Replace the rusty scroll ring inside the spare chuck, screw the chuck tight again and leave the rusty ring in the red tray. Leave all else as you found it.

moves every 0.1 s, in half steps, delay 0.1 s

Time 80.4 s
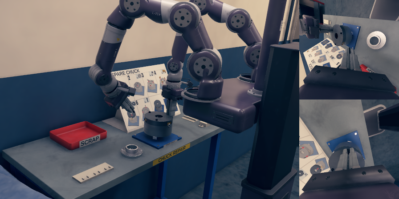C517 R531623590500600501569500428008e551499584 L486605551547571552452571447004e487502513

R503500500500384500500
R503498500500384500500
R503500500500384500500
R503500500500386500500
R503500500500384500500
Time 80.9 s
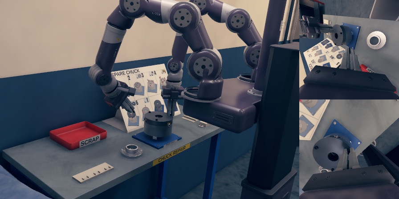C517 R531623590500600500597500524008e551499584 L486605551547571552452571447004e487502513

R503500500500390500500
R503500500500416500500
R503500500500446500515
R504500502500474500509
R503500500500490500500
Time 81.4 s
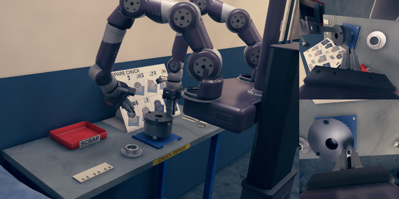C517 R531623590500600500555500583024e551499584 L486606551547571552452571447004e487502513

R503498500
hold
hold
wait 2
R503498500500516500500
R503498500500536500500
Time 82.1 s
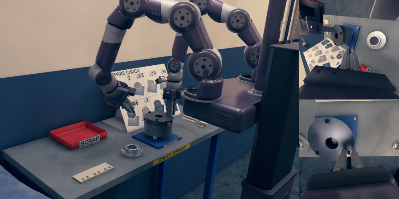C517 R531623590500600500555500584017e551499585 L486605551547571552452571447004e487502513

R503498500500570500500
R503498500500598500500
R503498500500612500500
R503498500500616500500
R503498500500616500500
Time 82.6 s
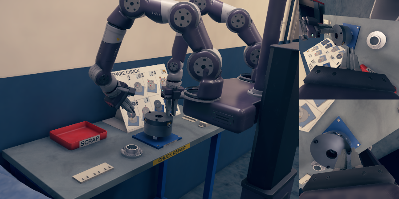C517 R531623590500600500597500523017e551499585 L486605551547571552452571447004e487502513

R503498500500616500500
R503498500500616500500
R503498500500616500500
R503500500500616500500
R503500500500616500500
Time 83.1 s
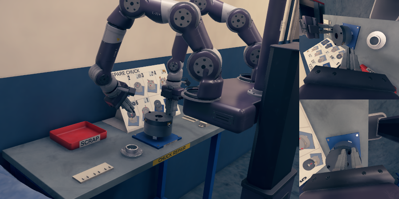C517 R531623590500600500568500427017e551499585 L486605551547571552453571447004e487502513

R503498500500616500500
R503498500500616500500
R503498500500616500500
R503500500500616500500
R503498500500616500500
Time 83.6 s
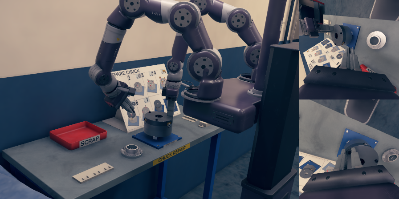C517 R531623591500600500471500404017e551499585 L486605551547571552452571447004e487502513

R503498500500616500500
R503498500501616501500
R503498500501616501500
R503498500500616500500
R503498500500616500500
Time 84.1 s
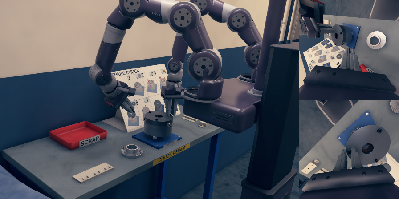C517 R531623591500600500403500478017e551499584 L486605551547571552452571447004e487502513

R503500500500616500500
R503500500500614503500
R503500500501616501500
R504498499500616500500
R503498497500616500500
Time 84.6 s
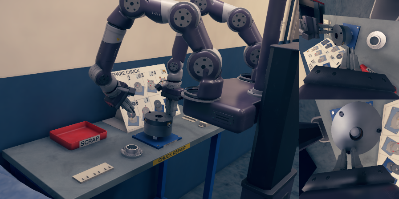C517 R531623591500600500432500573017e551499584 L486605551547571552452571447004e487502513

R503498500500610500500
R503498500501584501500
R503498500501554501500
R503498500500526500500
hold
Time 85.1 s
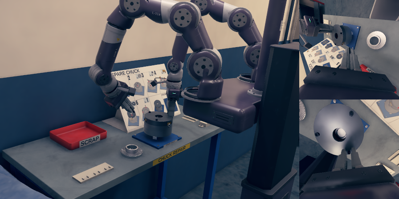C517 R531623590500600500500500600017e552499584 L486605551547571552452571447004e487502513

hold
R503500500501500501483
Re491498505
R503498500
hold
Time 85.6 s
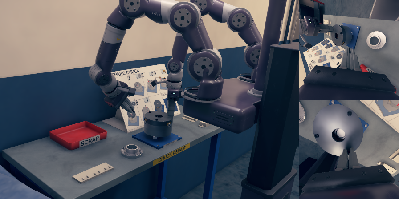C517 R531623590500600501502499600009e551499584 L486605551547571552452571447004e487502513

R503498500500496500500
R503498500500484500500
R503498500500464500500
R503498500500432500500
R503498500500402500500
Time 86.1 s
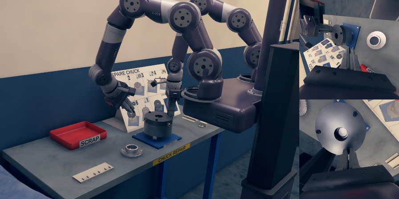C517 R531623590500600501483499599009e551499584 L486605551547571552452571447004e487502513

R503498500499388499500
R503498500499386499500
R503498500500384500500
R503498500500384500500
R503498500499384499500
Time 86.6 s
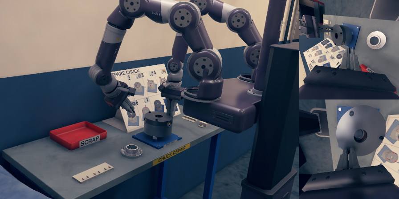C517 R531623590500600501407500538009e551499584 L486605551547571552453571447004e487502513

R504500499499384499500
R504500499500384500500
R504500499500384500500
R504500499500384500500
R504498499499384499500
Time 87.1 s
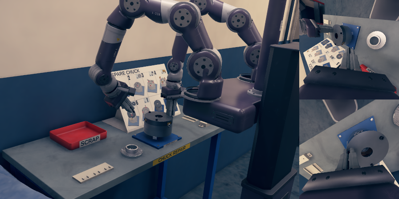C517 R531623590500600500421500439009e551499584 L486606551547571552453571447004e487502513

R504500499499384499500
R504500499500384500500
R504500499500384500500
R506500500500384500500
R506500500500384500500
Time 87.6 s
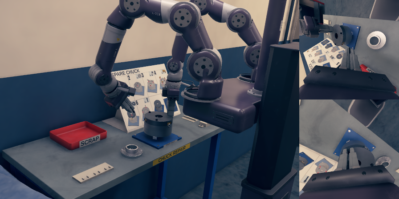C517 R531623590500600500513500401009e551499584 L486605551547571552453571447004e487502513

R504500502501384499500
R504498502501384499500
R504498502500384500500
R504498502500384500500
R504498502500386500500
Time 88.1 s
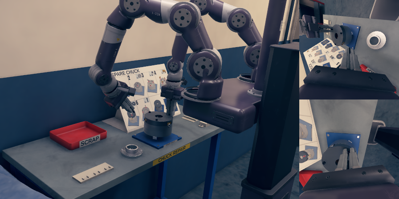C517 R531623590500600500593500462009e551499584 L486605551547571552453571447004e487502513

R504500502500386500500
R503500503500384500500
R503500503500384500500
R504498502500390500500
R501498501500414500500
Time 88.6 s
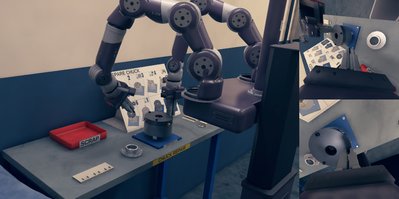C517 R531623590500600500580500560009e551499585 L486605551547571552452571447004e487502513

R501498501501446501514
R501498501501474501508
Re491500505
hold
hold
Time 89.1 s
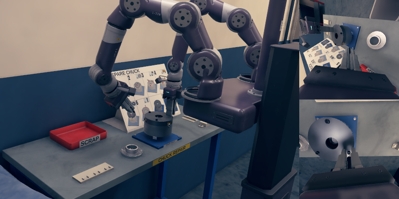C517 R531623591500600500554500584017e551499584 L487605551547571552452571447004e487502513

hold
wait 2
R503500500500516500500
R503500500500536500500
R501500499500568500500
R501500499500598500500
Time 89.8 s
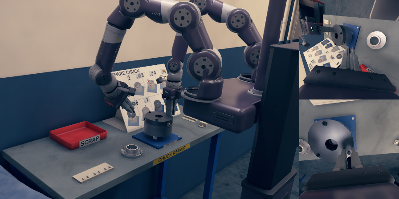C517 R531623591500600500564499577017e551499584 L486605551547571552452571447004e487502513

R503498500500612500500
R506498500500616500500
R504498499501616501500
R503498500501616501500
R503498500500616500500
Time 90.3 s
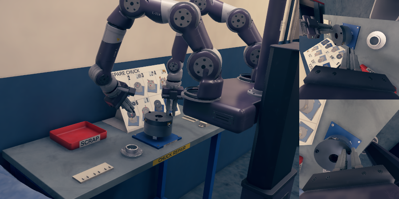C517 R531623590500600500600500491017e551499584 L486605551547571552452571447004e487502513

R503498500500616500500
R503498500500616500500
R503500500500616500500
R503500500500616500500
R503500500500616500500
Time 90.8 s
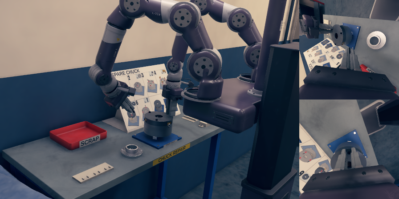C517 R531623590500600500542500409017e551499584 L486605551547571552452571447004e487502513

R503498500501616501500
R503498500501616501500
R503498500499616501500
R503498500499616501500
R503498500500616500500
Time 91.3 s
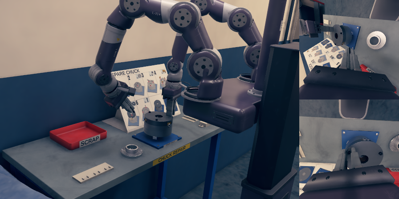C517 R531623590500600500443500418017e552499584 L486605551547571552452571447004e487502513

R503498500500616500500
R503498500501614501500
R503498500501614501500
R503498500500616500500
R503500500499616501500
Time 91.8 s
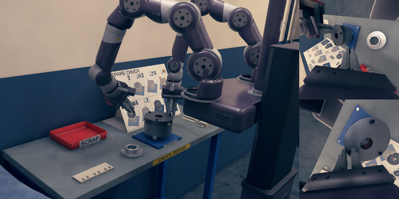C517 R531623590500600500400500508017e552499584 L486605551547571552453571447004e487502513

R503500500501616501500
R503498500500616500500
R503498500500616500500
R503498500501610501500
R504498499501584501500
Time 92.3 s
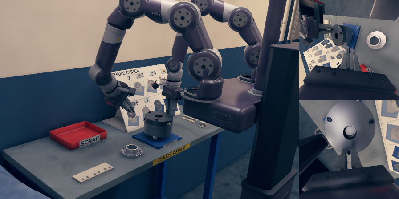C517 R531623590500600500458500591017e552499584 L486605551547571552452571447004e487502513

R504498499500554500500
R503500500500526500500
hold
hold
R503498500500500500483
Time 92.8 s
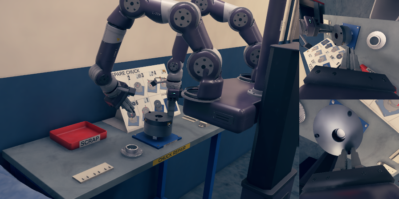C517 R531623590500600500501500600017e552499584 L486605551547571552452571447004e487502513

hold
hold
hold
R503498500500496500500
R503498500500484500500
